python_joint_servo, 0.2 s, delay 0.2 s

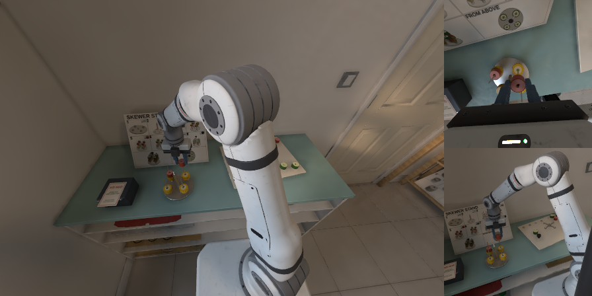R joints -35 21 104 0 55 41, 473 288 157, 0 0 -100, -11 -99 0, 30. Torso joints 455. Base. Camera 6 143 671, 72 -6 -69, -9 -100 0
arm.servo_j([-0.609, 0.370, 1.820, 0.001, 0.952, 0.716])
arm.gripper.move(0.030)
torso.move(0.455)
base.move(0.000, 0.000, 0.000)

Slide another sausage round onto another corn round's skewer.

arm.servo_j([-0.606, 0.406, 1.853, 0.001, 0.883, 0.713])
arm.gripper.move(0.000)
